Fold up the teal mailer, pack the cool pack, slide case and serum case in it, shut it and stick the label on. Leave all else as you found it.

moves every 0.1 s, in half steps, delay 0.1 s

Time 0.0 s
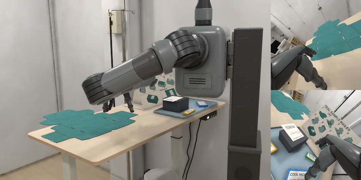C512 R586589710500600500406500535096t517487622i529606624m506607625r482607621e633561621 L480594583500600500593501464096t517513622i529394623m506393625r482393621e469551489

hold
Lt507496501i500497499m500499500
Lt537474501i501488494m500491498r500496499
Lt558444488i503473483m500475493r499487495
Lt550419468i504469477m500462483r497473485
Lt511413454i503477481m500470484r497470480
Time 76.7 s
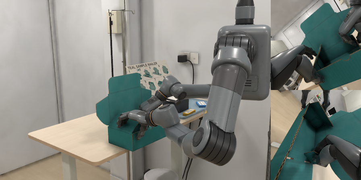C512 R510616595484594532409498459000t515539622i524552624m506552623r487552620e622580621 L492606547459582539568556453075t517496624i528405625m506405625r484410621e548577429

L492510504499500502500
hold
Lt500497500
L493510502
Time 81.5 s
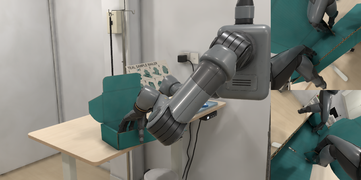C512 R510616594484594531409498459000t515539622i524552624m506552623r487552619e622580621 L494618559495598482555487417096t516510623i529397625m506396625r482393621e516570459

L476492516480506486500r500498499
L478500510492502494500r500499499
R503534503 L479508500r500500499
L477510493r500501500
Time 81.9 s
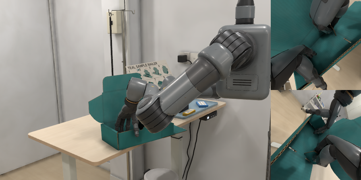C512 R510616594483593532409498459000t515539622i524552624m506552623r487552619e622580621 L490616561502595470549473417096t517512622i529398625m506395625r482391620e512567465

L475512489498498499500r500502500
L476512488r500503501
L476512488500498500500r500504501
L476512488t500498501
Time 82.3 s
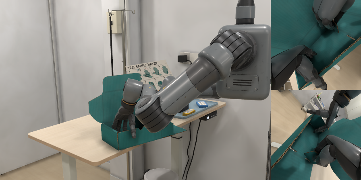C512 R510616594483593532409498459000t515539622i524552624m506552623r487552619e622580621 L487617559502595469549472418096t517512622i529398625m506395625r482392620e512566464

L479512490r500504501
L482510493t499496501
L485510495i500501500r501507501
R502534501 Lt499493502i500503501m500502500r501508501
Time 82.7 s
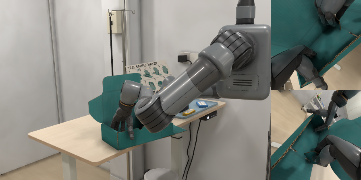C512 R510616594483593532409498459000t515539622i524552624m506552623r487552620e622580621 L485618557502595470549473417096t518512622i529398625m506395625r482393620e512566463

Lt499492502i500503501
Lt499495502i500499500m500501500
L487508494500498500500t499497501i500498499
L479508485500514500500t499499500i500497499m500499500r500503501
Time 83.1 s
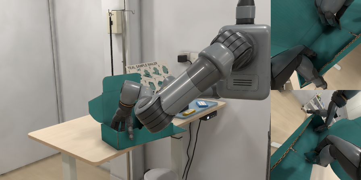C512 R510616594483593532409498459000t515539622i524552624m506552623r487552620e622580621 L485618557502595470549473417095t518510623i528401626m506397625r482397620e512566463

L471508473500536497500t499500500i501495499m500498500r500500501
L463506466501546496500t499501500i501492498m500497500r500496501
L462506465500548494500t499503499
L461506469498548496500r500496500
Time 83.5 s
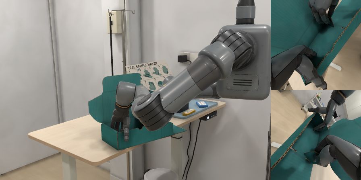C512 R510616594483593532409498459000t515539622i524552624m506552623r487552620e622580621 L481618553495596472521473406096t517511622i529396624m506395625r482395621e510561457

L463504476497546495500
L460502482493544496500
L461502488487544497500
L470502493490528497500
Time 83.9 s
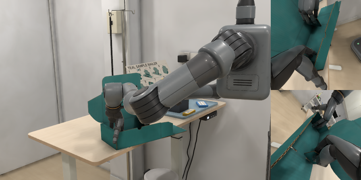C512 R510616594483593532409498459000t515539622i524552624m506552623r487552620e622580621 L476617548486595472484470406096t517513622i529396624m506394625r482390620e506555458

L483504496496508499500r500504501
L487506497
Lr501505501
L488506498497498500500t500495502i500501501m500501500r500505501
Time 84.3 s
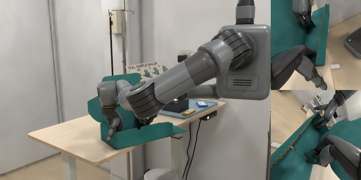C512 R510616594483593532409498459000t515539622i524552624m506552623r487552620e622580621 L474617548485595471474468409096t517513622i529396624m506394625r482390620e505554459

L484506497494506500500t500493502i500504501m500504500r500503501
L479504497493516502500t500495502i500505501
L477504499492520501500t500495501i500505500m500504500
L479506503492522501500i500504500m500504500
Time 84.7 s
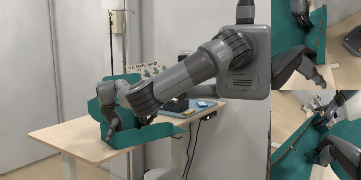C512 R510616594483593532409498459000t515539622i524552624m506552623r487552620e622580620 L472616548482594470465465413091t517506624i528401625m506397625r482390620e504553462

L478506505493524502500t500497500i500503500m500505500
L479506503494524500500t500497500i500504500m500505500
L482508503497522497500m500505500
L480508504500524497500t500498500i500503500m500499500
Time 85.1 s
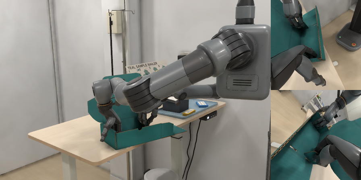C512 R510616594484593532409498459000t515539622i524552624m506552623r487552620e622580620 L469616549476592471449462423082t517502624i528406625m506402625r482392620e502551467

L480508504501524496500t500498499i500503499m500499500
L482510506504524495500t500498499i500503499
L483510504504524495500t499497500i500499500
L483508504502526494500t499495500e495490522
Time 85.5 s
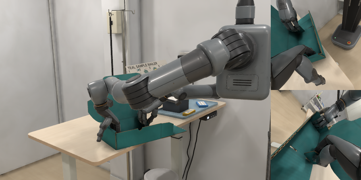C512 R510616594484593532409498459000t515539622i524552624m506552623r487552620e622580620 L467618550474594477433466434079t517499623i528408624m506400624r482393621e502551471

L485508505501524493500t500494500
L488510505502518494500
L492510506504510493500t500496500i500501500
L496508505504504493500t500495500
